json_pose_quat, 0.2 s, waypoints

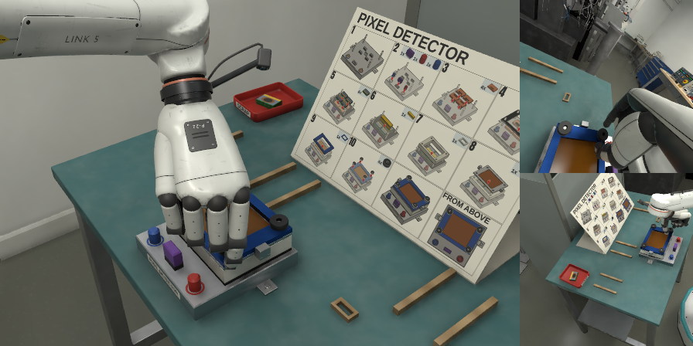R 455 -124 96, 0 0 -100, -57 -82 0, 21, tips 21 37 176, 21 97 178, 9 61 101, -14 57 90, -31 57 80. Base. Camera 68 -517 611, 61 52 -59, 64 -77 -2
{"arm": {"position": [0.455, -0.124, 0.096], "rotation": [0.001, 0.954, -0.300, 0.002], "gripper": 0.021, "thumb": [0.021, 0.037, 0.176], "index": [0.021, 0.097, 0.178], "middle": [0.009, 0.061, 0.101], "ring": [-0.014, 0.057, 0.090], "little": [-0.031, 0.057, 0.080]}, "base": [0.000, 0.000, 0.000]}

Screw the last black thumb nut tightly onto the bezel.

{"arm": {"position": [0.455, -0.124, 0.100], "rotation": [0.002, 0.968, -0.250, 0.002], "thumb": [0.021, 0.036, 0.176], "middle": [0.009, 0.062, 0.103], "ring": [-0.014, 0.057, 0.093], "little": [-0.031, 0.057, 0.083]}, "base": [0.000, 0.000, 0.001]}
